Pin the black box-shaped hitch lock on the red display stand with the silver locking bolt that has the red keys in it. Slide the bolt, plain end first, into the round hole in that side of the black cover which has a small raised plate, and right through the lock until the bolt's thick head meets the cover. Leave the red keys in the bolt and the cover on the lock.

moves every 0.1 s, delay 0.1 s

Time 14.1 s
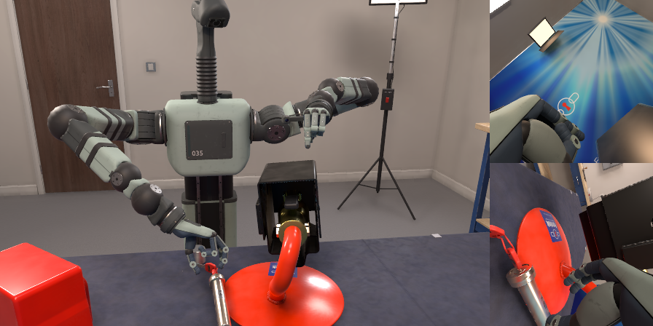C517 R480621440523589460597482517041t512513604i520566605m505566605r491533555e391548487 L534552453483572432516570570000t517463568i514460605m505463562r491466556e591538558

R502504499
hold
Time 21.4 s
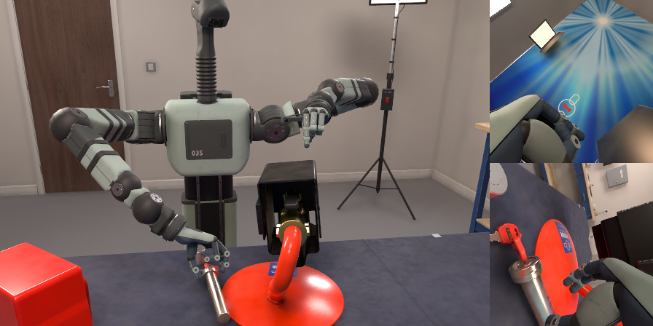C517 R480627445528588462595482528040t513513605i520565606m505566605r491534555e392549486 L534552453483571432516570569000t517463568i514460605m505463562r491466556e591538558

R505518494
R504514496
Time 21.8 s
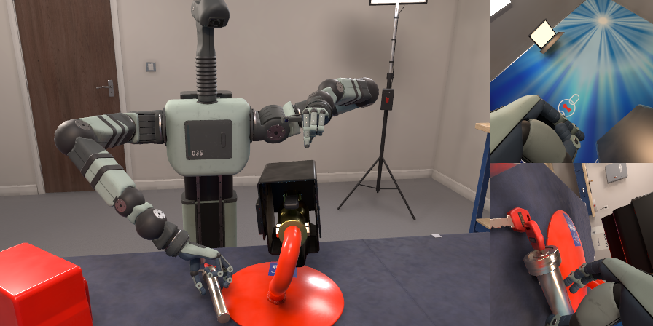C517 R482634443527589462595482526040t513513605i520565606m505566605r491534555e395556484 L534552453483571432516570569000t517463568i514460605m505463562r491466556e591538558

R500504499
R500501500
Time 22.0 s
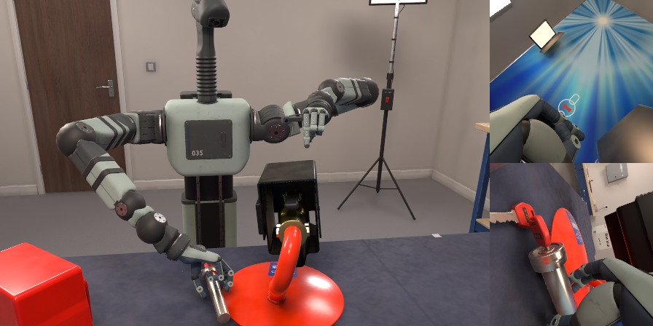C517 R482636442527589462595482526040t513513605i520565606m505566605r491534555e396557483 L534552453483571432516570569000t517463568i514460605m505463562r491466556e591538558

hold
hold
Rt500502500i500498500m500499500
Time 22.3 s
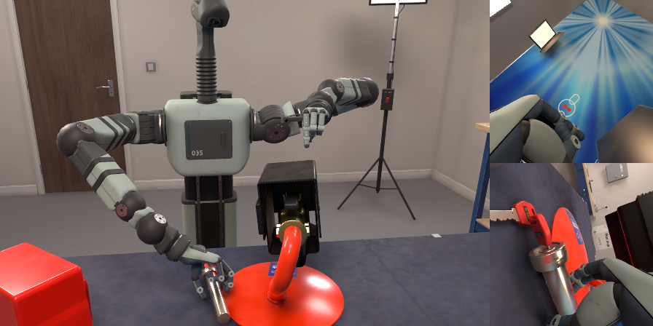C517 R482636442527588462595482526041t513513605i520565606m505566605r491534555e396558483 L534552453483571432516570569000t517463568i514460605m505463562r491466556e591538558

Rt500506500i500495500m500496500
Rt500506500i500494500m500495500
Rt500505500i500494500m500495500
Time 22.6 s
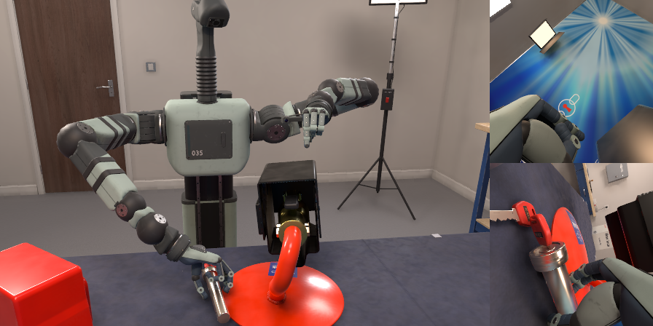C517 R482636442527588462595482526035t513516605i520562606m505563605r491534555e396558483 L534552453483571432516570569000t517463568i514460605m505463562r491466556e591538558

Rt500505500i500494500m500495500
Rt500505500i500494500m500495500
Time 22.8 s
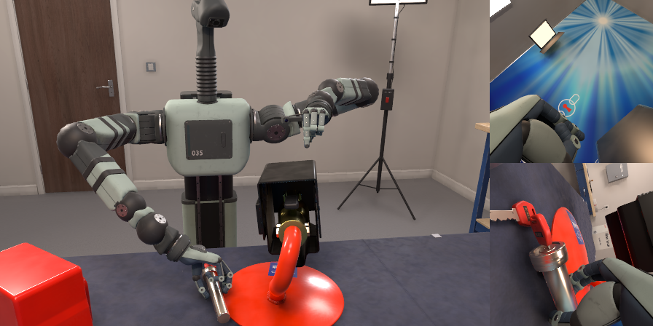C517 R482636442527588462595482526028t513519605i520559606m505560605r491534555e396558483 L534552453483571432516570569000t517463568i514460605m505463562r491466556e591538558

Rt500505500i500493500m500495500
Rt500505500i500498500m500499500
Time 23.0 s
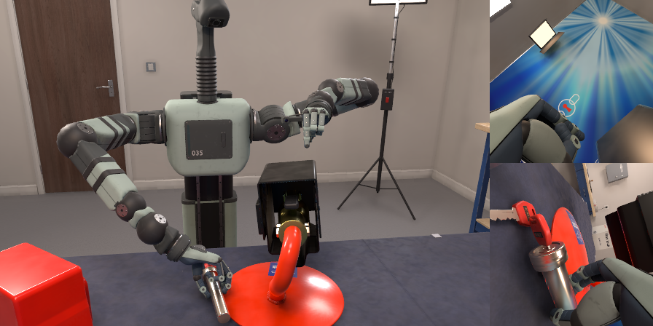C517 R482636442527588462595482526024t513521605i520556606m505558606r491534555e396558483 L534552453483571432516570569000t517463568i514460605m505463562r491466556e591538558

Rt500506498i499495498m500497498
Rt501514496i498492497m500494497r500500498
Rt502520493i498488496m499490496
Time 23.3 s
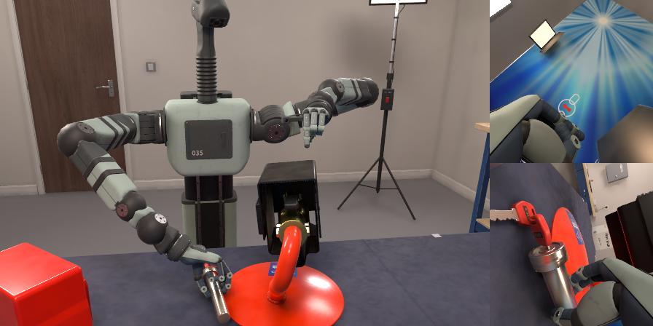C517 R482636442527588462595482526022t513522605i520556606m506558606r491534555e396558483 L534552453483571432516570569000t517463568i514460605m505463562r491466556e591538558

Rr500500497
Rm499490497
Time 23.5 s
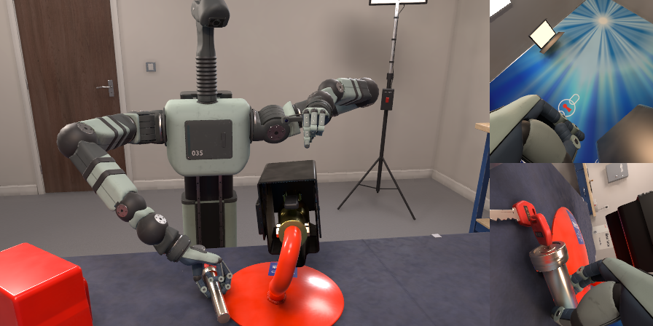C517 R482636442527589462595482526020t513523604i520554605m505557605r491534553e396558483 L534552453483571432516570569000t517463568i514460605m505463562r491466556e591538558

Rr500500498
Rr500500498
hold
Rr500500498
hold
